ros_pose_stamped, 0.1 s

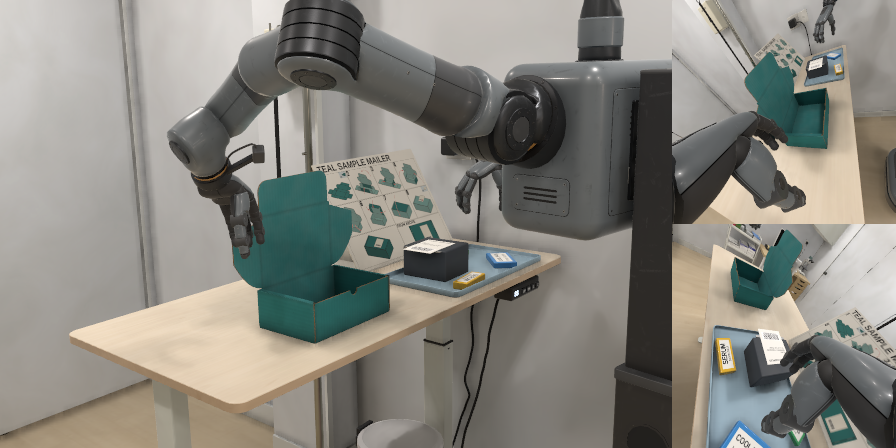R 577 -370 1047, 0 1 -100, 53 85 1, 74, tips 17 1 123, 28 92 125, 6 92 125, -17 92 121. L 466 373 1103, -12 -13 -98, -73 68 0, 70, tips 17 -3 124, 28 -90 125, 6 -90 125, -16 -90 121. Base. Camera -587 1022 1392, 76 -61 -21, -63 -78 -3
right_pose: {position: {x: 0.5773, y: -0.3701, z: 1.0465}, orientation: {x: -0.273, y: -0.962, z: -0.004, w: 0.001}}
right_gripper: {position: 0.0739}
right_thumb: {thumb_x: 0.0169, thumb_y: 0.0012, thumb_z: 0.1234}
right_index: {index_x: 0.0277, index_y: 0.0915, index_z: 0.1245}
right_middle: {middle_x: 0.0056, middle_y: 0.0916, middle_z: 0.1247}
right_ring: {ring_x: -0.0166, ring_y: 0.0919, ring_z: 0.1210}
left_pose: {position: {x: 0.4658, y: 0.3726, z: 1.1029}, orientation: {x: 0.398, y: -0.913, z: 0.034, w: 0.083}}
left_gripper: {position: 0.0702}
left_thumb: {thumb_x: 0.0167, thumb_y: -0.0035, thumb_z: 0.1235}
left_index: {index_x: 0.0275, index_y: -0.0902, index_z: 0.1248}
left_middle: {middle_x: 0.0056, middle_y: -0.0902, middle_z: 0.1248}
left_ring: {ring_x: -0.0164, ring_y: -0.0899, ring_z: 0.1210}
base: {forward: 0.0000, left: 0.0000, turn_left: 0.000}

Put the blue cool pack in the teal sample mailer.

right_pose: {position: {x: 0.5776, y: -0.4361, z: 1.0504}, orientation: {x: -0.323, y: -0.946, z: -0.003, w: 0.005}}
right_gripper: {position: 0.0742}
right_thumb: {thumb_x: 0.0168, thumb_y: 0.0015, thumb_z: 0.1234}
right_index: {index_x: 0.0275, index_y: 0.0917, index_z: 0.1245}
right_middle: {middle_x: 0.0056, middle_y: 0.0918, middle_z: 0.1248}
right_ring: {ring_x: -0.0163, ring_y: 0.0914, ring_z: 0.1210}
left_pose: {position: {x: 0.4659, y: 0.3725, z: 1.1028}, orientation: {x: 0.398, y: -0.913, z: 0.033, w: 0.082}}
left_gripper: {position: 0.0706}
left_thumb: {thumb_x: 0.0168, thumb_y: -0.0039, thumb_z: 0.1235}
left_index: {index_x: 0.0273, index_y: -0.0904, index_z: 0.1248}
left_ring: {ring_x: -0.0161, ring_y: -0.0896, ring_z: 0.1210}
